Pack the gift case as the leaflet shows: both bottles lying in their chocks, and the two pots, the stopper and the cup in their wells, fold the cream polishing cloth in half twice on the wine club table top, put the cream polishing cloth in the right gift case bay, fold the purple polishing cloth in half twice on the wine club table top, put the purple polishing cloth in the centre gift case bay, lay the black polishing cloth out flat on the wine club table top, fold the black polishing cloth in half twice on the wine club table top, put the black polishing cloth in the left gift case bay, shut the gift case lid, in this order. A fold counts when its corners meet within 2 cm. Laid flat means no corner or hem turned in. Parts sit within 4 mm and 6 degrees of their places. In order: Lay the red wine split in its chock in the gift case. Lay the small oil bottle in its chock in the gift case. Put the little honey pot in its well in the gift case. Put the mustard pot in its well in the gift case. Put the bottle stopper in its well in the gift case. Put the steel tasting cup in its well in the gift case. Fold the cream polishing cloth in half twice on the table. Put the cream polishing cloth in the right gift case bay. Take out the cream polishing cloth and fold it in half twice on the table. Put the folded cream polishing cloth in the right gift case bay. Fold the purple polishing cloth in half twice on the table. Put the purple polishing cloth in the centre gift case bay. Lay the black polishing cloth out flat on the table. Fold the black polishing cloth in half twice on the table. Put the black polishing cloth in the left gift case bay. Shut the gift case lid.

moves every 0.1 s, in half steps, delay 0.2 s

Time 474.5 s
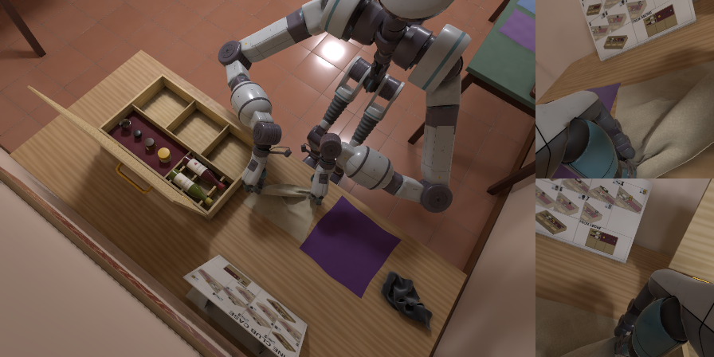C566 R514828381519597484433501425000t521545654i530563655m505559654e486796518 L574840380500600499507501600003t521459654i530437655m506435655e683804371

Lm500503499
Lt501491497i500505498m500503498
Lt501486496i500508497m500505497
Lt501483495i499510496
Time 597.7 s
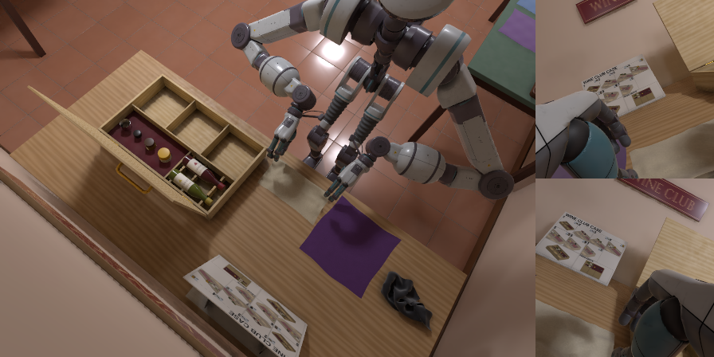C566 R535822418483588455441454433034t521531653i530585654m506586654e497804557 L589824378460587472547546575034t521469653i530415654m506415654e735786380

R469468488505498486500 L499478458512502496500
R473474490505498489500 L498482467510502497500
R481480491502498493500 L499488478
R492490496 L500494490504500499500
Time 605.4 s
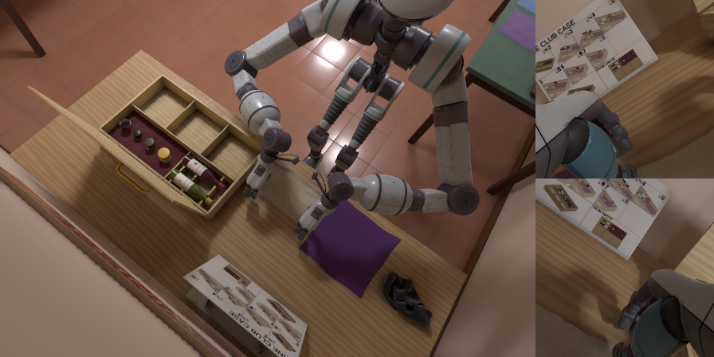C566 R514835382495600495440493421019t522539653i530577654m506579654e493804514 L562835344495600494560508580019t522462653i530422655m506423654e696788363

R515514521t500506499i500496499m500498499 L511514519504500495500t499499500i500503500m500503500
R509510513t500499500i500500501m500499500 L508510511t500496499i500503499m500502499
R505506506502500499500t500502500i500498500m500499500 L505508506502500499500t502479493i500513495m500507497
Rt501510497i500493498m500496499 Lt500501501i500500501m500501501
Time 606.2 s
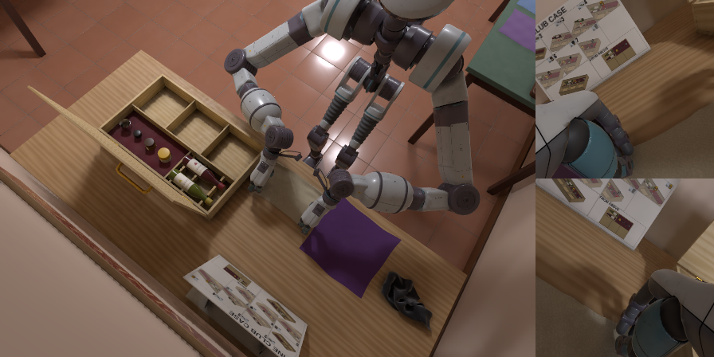C566 R518837388500600500440500420001t522549651i530568653m506572654e493804516 L565838350500600499560501580004t522452651i530430654m506428654e697789363

hold
hold
R500502500
R500506500 L500506500
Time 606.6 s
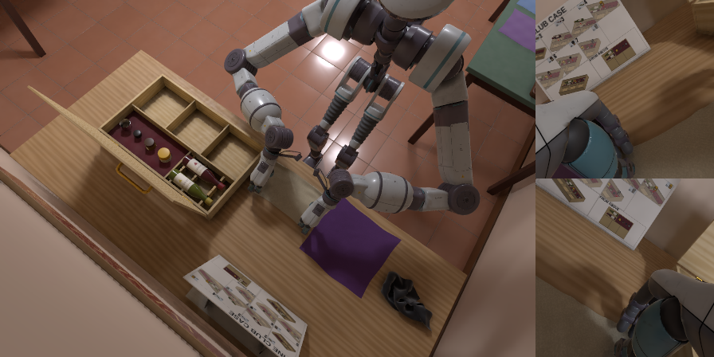C566 R518837388500600500440500420011t521542653i530573654m506573655e493804516 L565838350500600499560501580009t522456653i530427655m506427655e697789363

R500512500 L500512500
R500514500 L500516500
R500514500 L500514500
R500512500 L500510500
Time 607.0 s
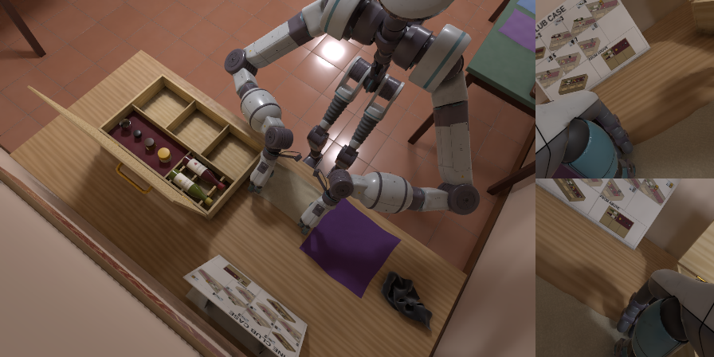C566 R518838388500600500440500420011t521542653i530573654m506573655e493804516 L565839350500600500560500580010t522457653i530427655m506426655e697789363

R500508500 L500508500
Rm500500499
L500506500
hold
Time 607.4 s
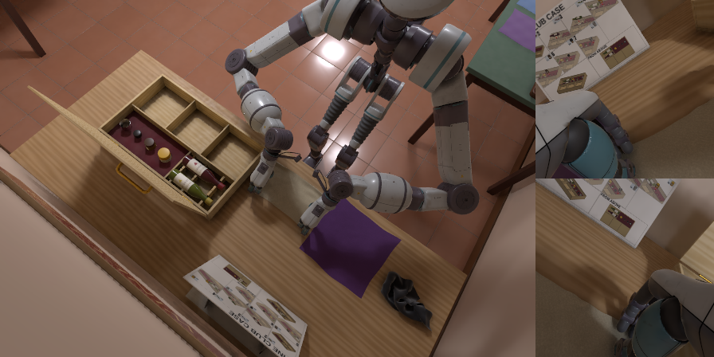C566 R518840388499600500440499420010t521543653i530573654m506573655e493805516 L565840350500600499560501580010t521457653i530427655m506426655e697790364

R499504498t501500500 L500504500i500500499
Lt500501500
hold
R496504495 L496504495
R492504489 L492504489i500500501
R485504479 L486504481
R480504473 L481504474
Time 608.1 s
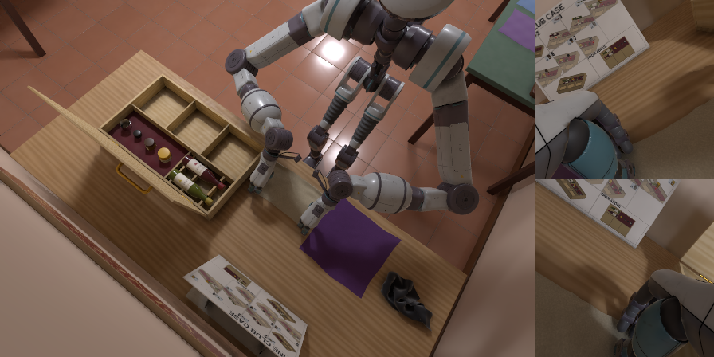C566 R518840388500600500440500420010t521542653i530573654m506573654e493805516 L565840350500600500560500580011t521458653i530427654m506426655e697790364

R479504471 L479504471
R476504471 L478504469
R476504471 L478504469i500499500
R476502471 L478504469t501499500
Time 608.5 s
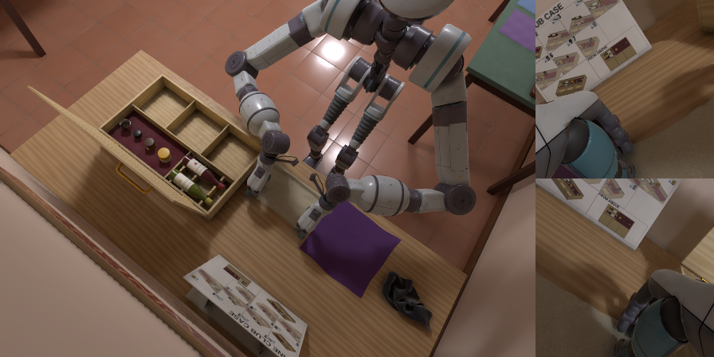C566 R515840383500600500440500420011t521542653i530573654m506573654e494805513 L562840346500600500560500580011t521458653i530428655m506426655e694790363

R478502469t500502500 L478504469
R478504469 L478504469
R476504471 L479502471i500499500
R476504471 L479502471
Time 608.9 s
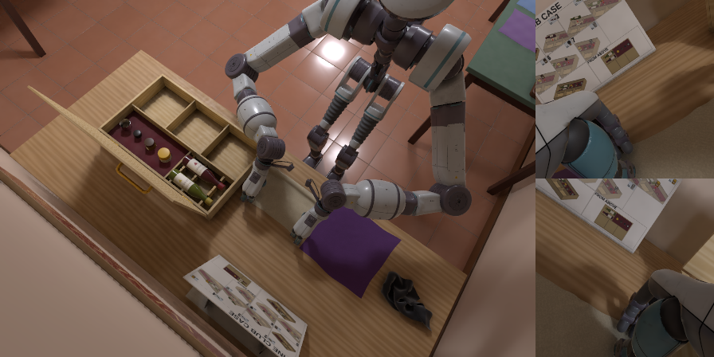C566 R510840377500600500440500420011t522542653i530573654m506573654e494804508 L557840340500600500560500580011t521458653i530427655m506426655e689790362

R476502471 L476504471t500499500
R479504471 L476504471
R479504471 L479504471
R477504472 L479504471t500499500
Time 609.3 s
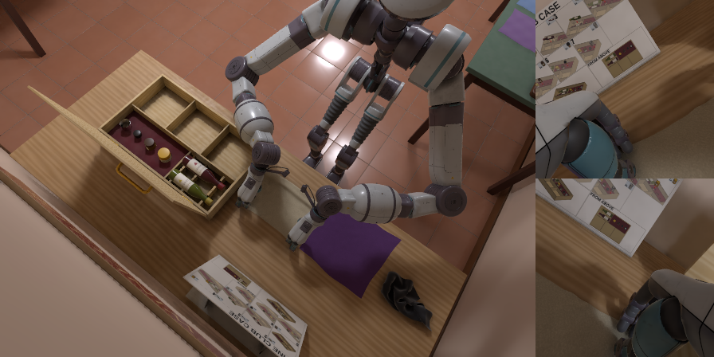C566 R506840372500600500440500420010t521543653i530573654m506573654e494803504 L553840334500600500560500580011t522458653i530426655m506426655e685790362

R478504469 L479504471i500501500
R478504469 L478504469
R479504471 L479504471
R477504472 L479504471
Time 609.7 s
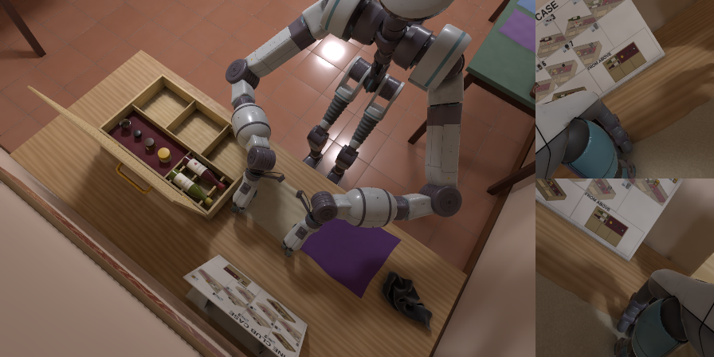C566 R501840366500600500440500420010t521543653i530573654m506573654e495803499 L549840328500600500560500580011t522457653i530426655m506426655e680790361

R478504469 L479504471
R478504469 L478504469
R479504471 L478504469
R476504471498500501500 L478504469
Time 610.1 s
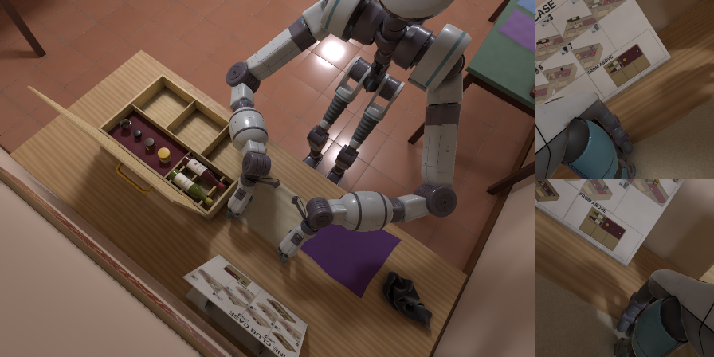C566 R497840360500600500440500420010t521543653i530573654m506573654e496802495 L544840322500600500560500580010t522457653i530427655m506426655e675790360

R476504471 L479504471
R476504471 L479504471
R477504472 L479504471
R479504471t500500499 L480504470
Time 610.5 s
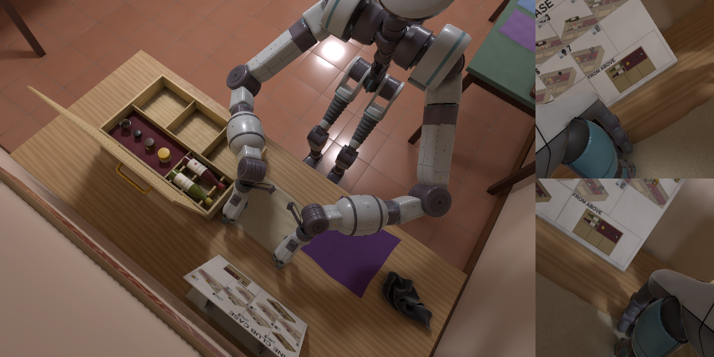C566 R493840354500600500440500420010t521543653i530573654m506573654e497800490 L540840317500600500560500580010t522457653i530427655m506426655e669789360

R482504476 L482504476t499500500
R488504484 L488504484
R492502493i500501500m500501500 L494504492
Rt501505499i500498499m500499500
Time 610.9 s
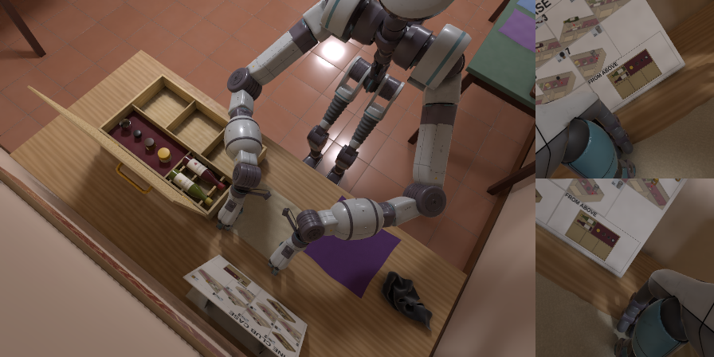C566 R489840349500600500440500420010t521543653i530573654m506573654e498799485 L536840311500600500560500580010t521457653i530427655m506426655e664788360

R499504498t501510497i500495498m500498499
Rt502515495i500491497m500495498
Rt501513496 Lt501499500
Rt501508498
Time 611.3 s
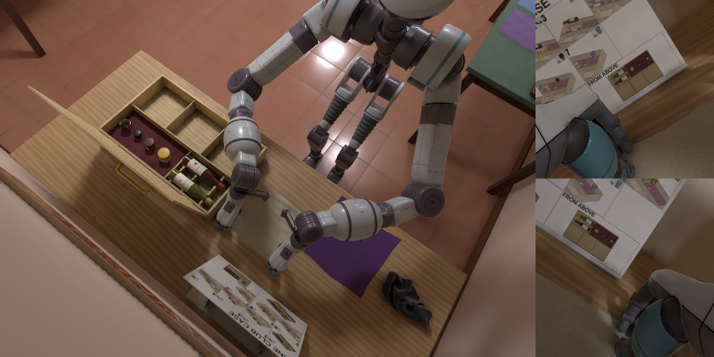C566 R488840348500600500440500420005t522546652i530571653m506572654e498799484 L535840310500600500560500580010t521457653i530427655m506426655e663788360

Rt500504499i500497499 Lt501499499
Rt500502500m500500501
Rt500500501i500499500m500501501
Rt500499501 Li500499500
R500500500t500498501i500500501 Lt500503500i500497500m500498500
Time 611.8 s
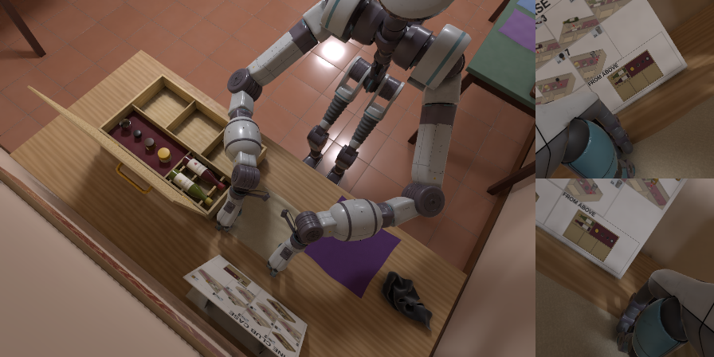C566 R488840348499600500440499420000t522553650i530568653m506569653e498799484 L535840310500600499560501580009t521456652i530428654m506427654e663788360

R500492500t500496501i500501501m500502501 L503494500t500503501i500496500m500497500
R501484502t500494501i500503501m500503501 L504484502t500504501i500496500
R505478511t500489502i500507501m500507501 L507476510t500505501i500495500m500496500
R513478521t499493502i500503501m500503501 L515478521t500502500i500499500m500499500
R518482531t499493501i500505500m500504500 L522484531t500504500i500496500m500496500
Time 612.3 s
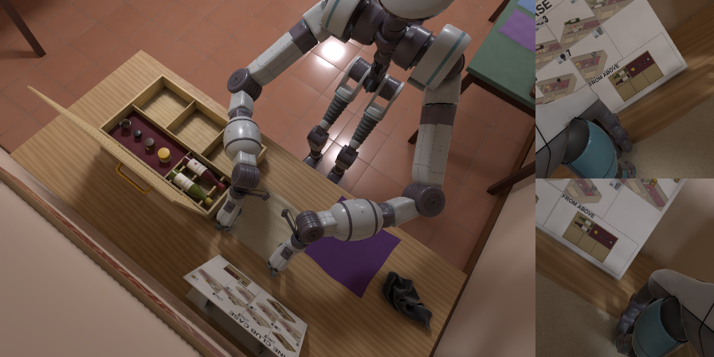C566 R488839348499600499440499420001t522549652i530570654m506571654e497799484 L535839310500600499560501580015t521459653i530424654m506424654e664788360

R523486535t500497500i500501500m500501500 L526488535t500501500i500499500m500499500
R523492538t500495500i500505500m500504500 L527492537500502500500t500504500i500496500m500496500
R522490536t500499500i500501500m500501500 L526492535t500501500i500499500m500499500
R522490536t500496500i500504500m500504500 L524492537t500505500i500496500m500496500e532498499
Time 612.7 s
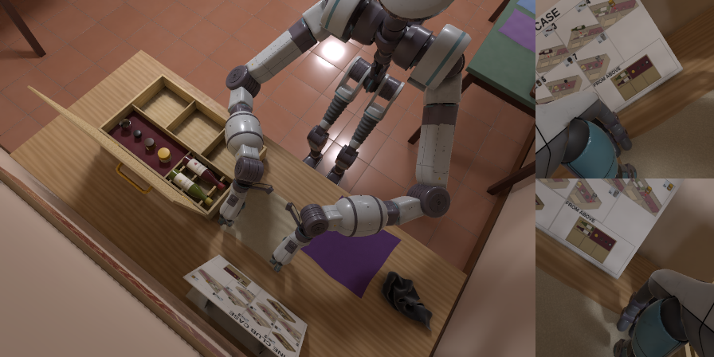C566 R491835354499600499440499420015t521541653i530575654m506576654e496799489 L539835316500600499560501580022t521463653i530420654m506421654e669788359

R522492533t500499500i500501500m500501500 L524492537t500501500i500499500m500499500
R520496535t500495500i500505500m500505500e490500530 L526496538t500504500i500496500m500496500
R522500536t500499500i500501500m500501500 L526502538t501501500i500499500m500499500
R523508538t500496500i500504500m500504500 L524508537t501504500i500496500m500496500
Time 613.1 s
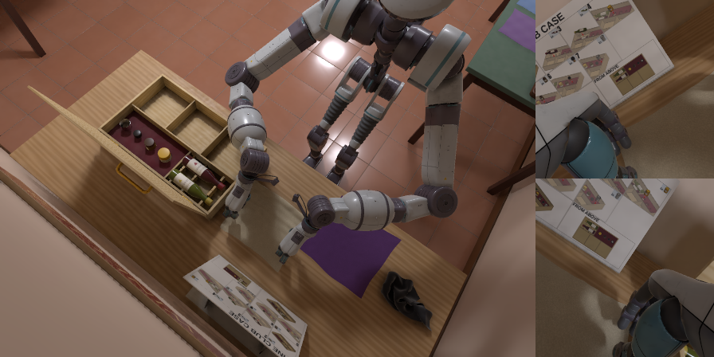C566 R496833361499600499440499420021t521537653i530579654m506579654e495801495 L545833323499600499560502580029t521466653i530417654m506418654e676788360

R524512537t500499500i500501500m500501500 L523512538t500501500i500499500m500499500
R523512535t500495500i500505500m500505500 L524514537t500504500i500496500m500496500
R522512536t500499500i500501500m500501500 L525512534t500501500i500499500m500499500
R517510530t500496500i500504500m500504500 L520510530t500504500i500496500m500496500
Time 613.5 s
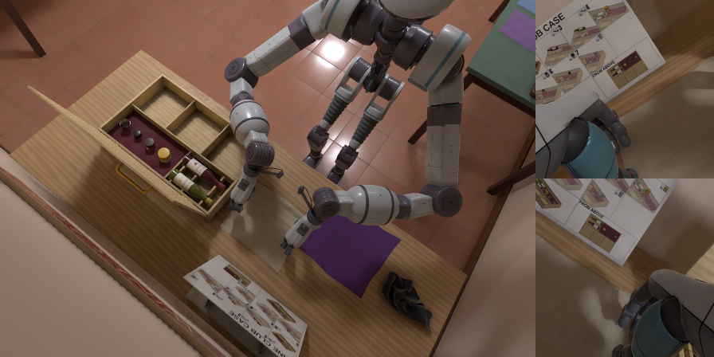C566 R501834368499600499440499420028t521534653i530582654m506582654e494802502 L550834331499600499560501580034t521469653i530414654m506415654e682790361

R513506518t501494500i500506500m500506500 L513508521t500507500i500494500m500494500
R506504508t501491500i500509500m500509500 L506504508m500494500
R502502503
R500500500
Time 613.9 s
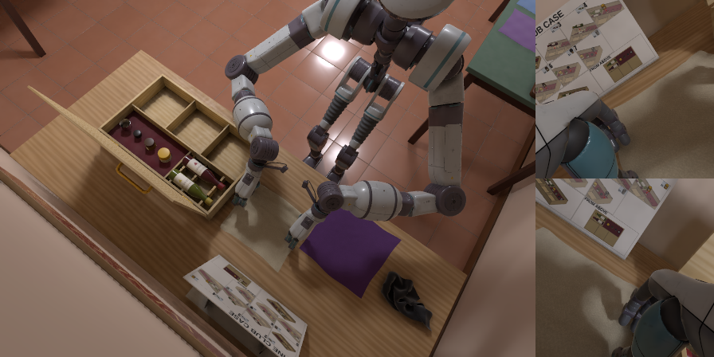C566 R504835374499600499440499420036t521530653i530586654m506586654e494804507 L554836337499600499560501580042t521473653i530411654m506411655e686792363

Rt500498500
hold
hold
hold
R499504498 L499504498
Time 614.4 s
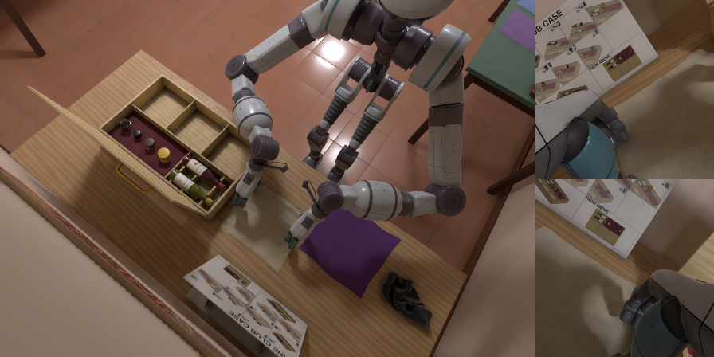C566 R505836375499600500440499420050t522523653i530593654m506593654e494804507 L554836337499600499560501580050t521477653i530407654m506407655e686792363

R495512494 L498510497
R493520490 L494516495
R492524489 L492520493
R493520490 L492518493
R496514495 L498512497
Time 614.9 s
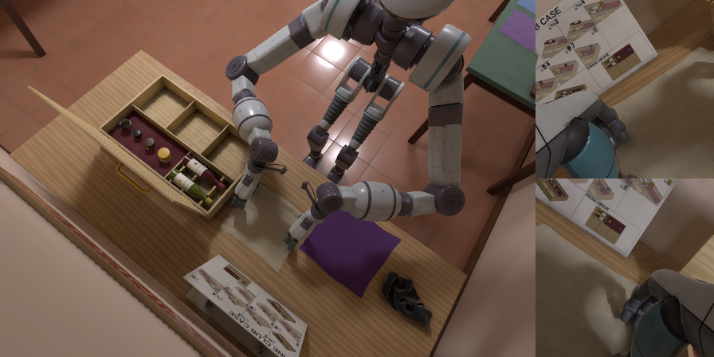C566 R504838373500600500440500420050t522523653i530593654m506593654e494804506 L553838337499600499560501580050t521477653i530407654m506407655e686792363

L500508500
R500508500t500501500
hold
L499506498
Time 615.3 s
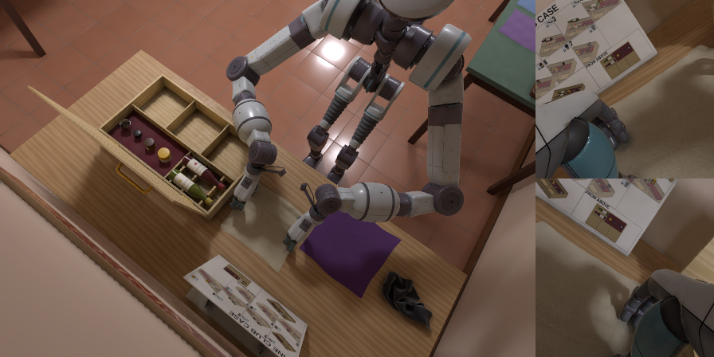C566 R503840373500600500440500420050t521522653i530593654m506593654e495805506 L553840336500600499560501580050t521477653i530407654m506407655e685793364

hold
R497506500 Lt501500500
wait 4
R500506500 Lm500499500
Rt501502500
hold
hold
hold
R499506498500498500500t501501501 Lt501499501
R497506500502500499500 L500506500502500499500
R497506500502500499500
Rt501501500
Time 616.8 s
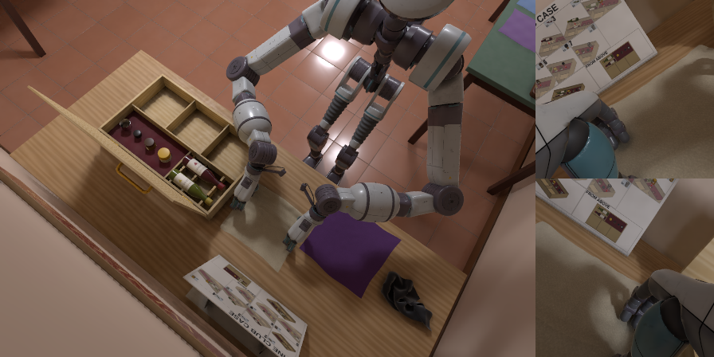C566 R503840373500600500440500420050t521523653i530593654m506593654e495805506 L553840336500600500560501580051t521478653i530407654m506406654e685793363

hold
R500506500500500500500 Lt501500500m500501500
hold
Rm500501501 Lt501500499
hold
R499508498i500501501
hold
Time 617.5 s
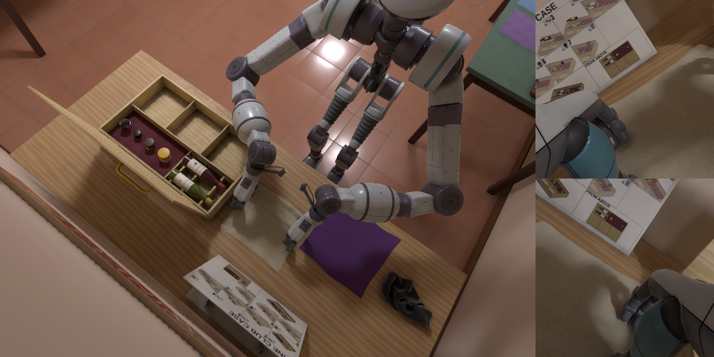C566 R503840373501600501440501420049t522523654i530593654m506593654e495805505 L553840336500600500560500580050t522477653i530407654m506407654e684793363

Rt500501499 Lm500499500
Rt500500499i500501500 L497506500502500499500
R498508501
hold
Rt499501500i500498500m500499500 L500506500t499499500i500500501m500501500
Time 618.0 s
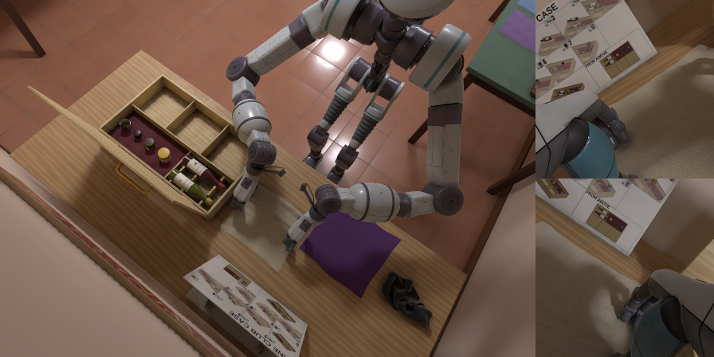C566 R503840372500600500440500420048t522524653i530592655m506593655e495805505 L553840336500600500560500580050t522477653i530407654m506407654e684793363

Rt499504500i500495500m500495500 Lt499496500i500504500m500505500
L500508500
Rt500504501i500494500m500495500 Lt500496500i500505500m500505500
Rt500503501i500494500m500495500 Lt500497500m500505500
Rt500503500i500494500m500495500 Lt500497500i500505500m500505500
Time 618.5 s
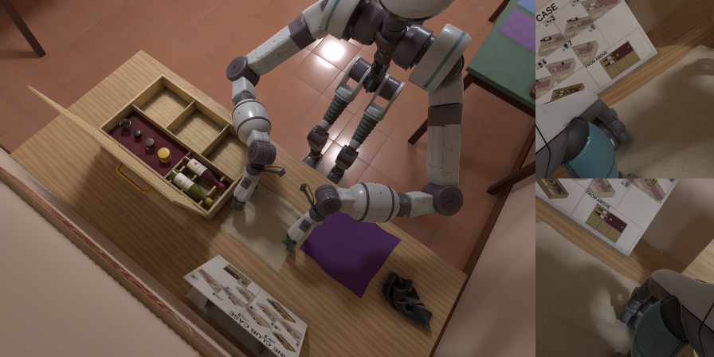C566 R503840372500600500440500420043t521526653i530590655m506589654e495805505 L552840336500600500560500580044t521474653i530409654m506410654e684793363

Rt500505500i500494500m500495500 L501508502t500497500i500506500m500505500
Rt500505500i500494500m500495500 Lt500497500m500505500
Rt500505500i500493500m500495500 Lt500497500i500506500m500505500
R501508502t500505500i500493499m500495500 Lt500497500i500506500m500505500
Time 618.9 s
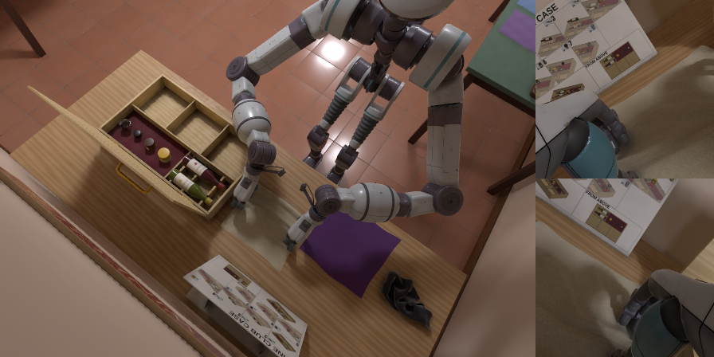C566 R503840372501600500440500420035t521530653i530585655m506583654e495805505 L552840336500600500560500580037t521471653i530412655m506416654e684793363

R501506502t500505500i500492499m500495500 L501506502t500497500i500507499m500505500
Rt500505500i500493500m500495500 Lt500496500i500507499m500505500
Rt500505500i500495500m500495500 L500508500t500496500i500507500m500505500
Rt500506500i500495500m500495500 Lt500496500m500505500
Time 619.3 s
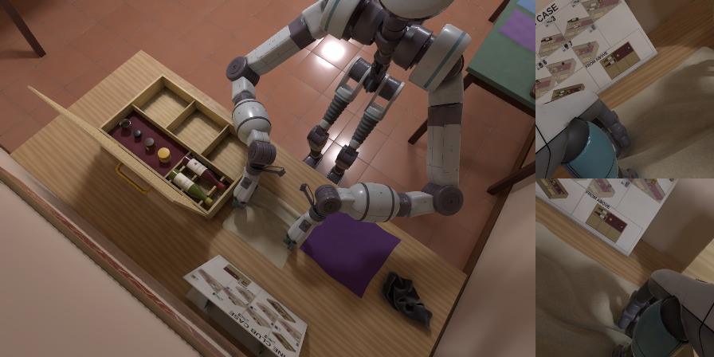C566 R503840372501600500440501420022t521535653i530578655m506577654e495805505 L553840336500600500560500580028t522468653i530417655m506422654e684793363

R500508500t500506500i500493500m500495500 Lt500495500i500504500m500505500
Rt500506500m500495500 Lt500496500i500506500m500505500
Rt500507500i500494500m500495500 Lt500496500i500506500m500505500
R498508501t500506500i500493500m500495500 Lt500496500i500506500m500505500
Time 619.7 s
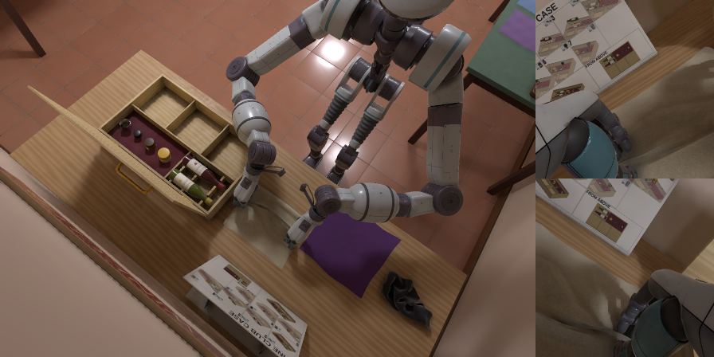C566 R503840372501600501440501420011t521540654i530571655m506571655e495805505 L552840336500600500560500580018t522464653i530423655m506428655e684793363

Rt500506500i500493499m500495500 L501508502t499496500i500507500m500506500
Rt500507500i500493499m500494500 Lt499495500i500507499m500506499
Rt500508499 Lt500495500i500507499m500506499
Rt500508498i500492498m500497499 Lt500495500i500507499m500504500
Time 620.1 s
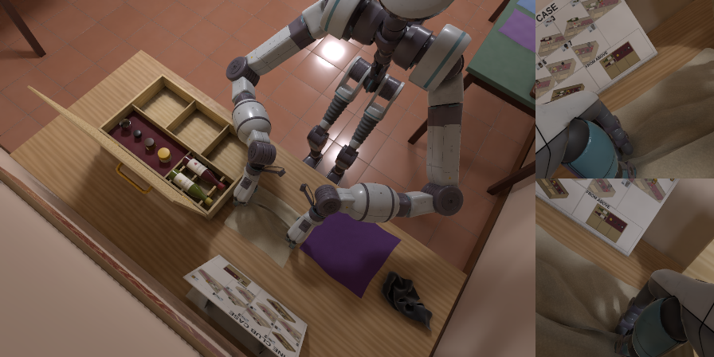C566 R503840372501600500440501420000t521546654i530565656m506566655e495805505 L552840336500600500560500580007t522459653i529429655m506434655e684793363

Rt501514495i499490496m501495497 Lt500495500
Rt501518494i499487496m501494497 Lt500498500i500503500m500501500
Lt501492498i500504498m500503498
Lt501488496i500508497m500504498
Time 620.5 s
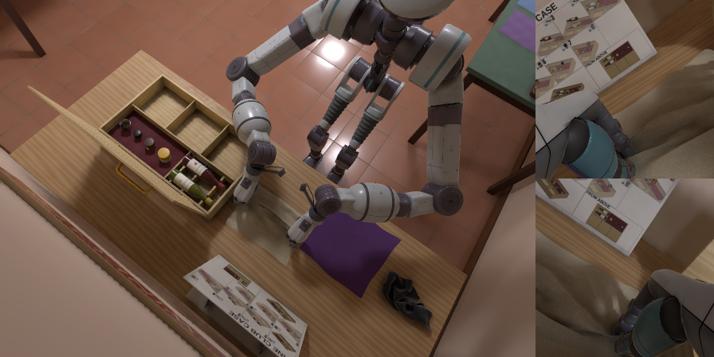C566 R503840372501600501440501420000t521547655i530565656m506564655e495805505 L553840336500600500560500580000t521456654i530436655m506438655e684793363

Lt501485495i500509496m501505497
R498506501 L500504500
R498498501 L502498499501500502500
R498488501499500498500 L502488499m500503499
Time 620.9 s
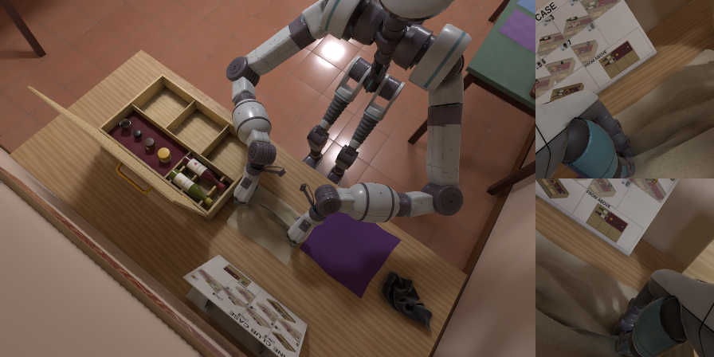C566 R503840372501600501440501420000t521548654i531565655m506563655e495805505 L553840336500600501560499580000t521454653i530436655m506440654e684793363

R498476501 L502476499
R500468503499500498500 L501466502500500503500
R502466503499500498500 L504464502501500504500
R505468504498502497500 L504466502502498503500
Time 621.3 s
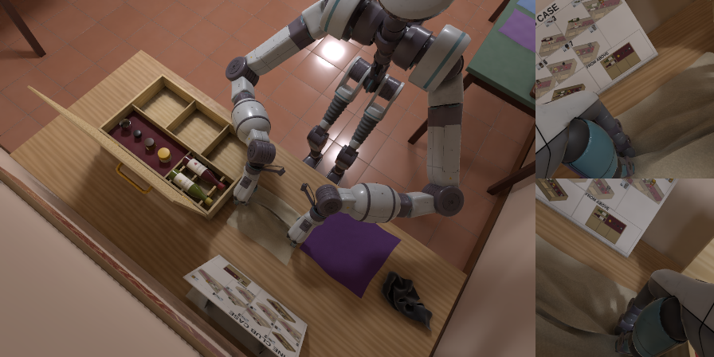C566 R503837372502600500440501420000t521548654i531565655m506563655e495804505 L553838336500600501560499580000t521454653i531436655m506440654e685792363

R505470504 L504468502504498502500
R505470506499500498500 L504468505502500503500
R508468507 L506468505
R510468510498500497500 L509470508502500503500
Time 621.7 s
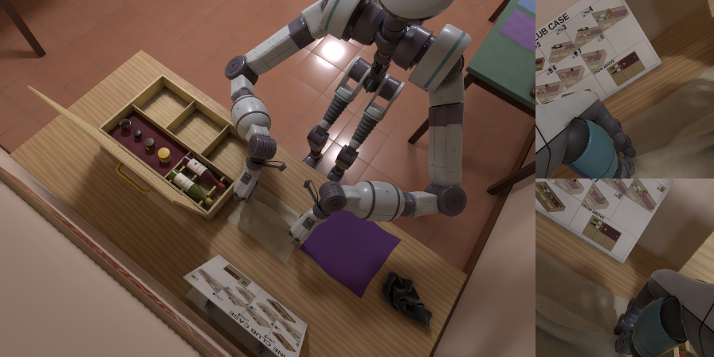C566 R504830373503600499439501420000t521548654i531565655m506563655e494803505 L553830337497600502560500580000t521454653i531436655m506441654e686791362

R513468511 L510468510e512484493
R511470512 L511470512504500502500e512484493
R510470510499500498500 L510468510e512486493
R508472511 L510472510504500502500
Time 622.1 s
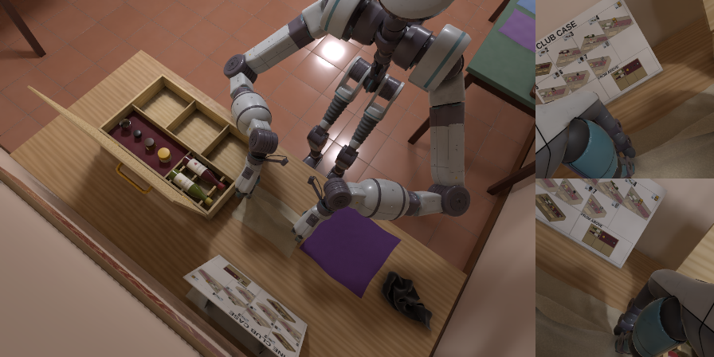C566 R506824375505600497440501420000t521548654i531565655m506563655e493802506 L555824338495600504560500580000t521454653i531436655m506441654e688788361

R508470511498500497500e489488505 L510470510502500503500
R508468511 L510470510502500503500
R509470513 L511472512502500503500
R512474513500500497500 L513472511
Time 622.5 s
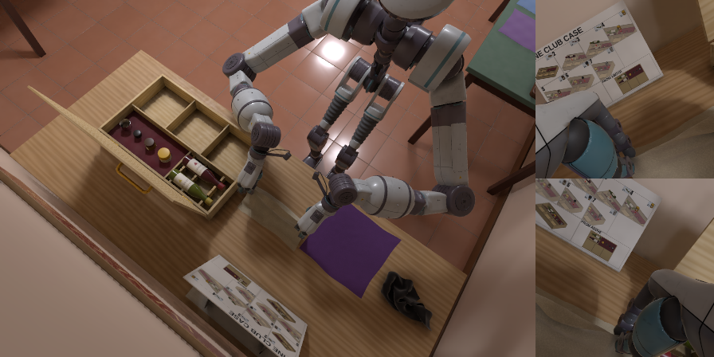C566 R508817377506600496440500420000t521548654i531565655m506563655e491800506 L557817340493600505560500580000t521454653i531436655m506441654e691786360

R515476517 L515474514501500502500
R516478518499500498500 L517478517503500500500
R517476520499500498500 L517478520
R517476520 L517478520501500502500
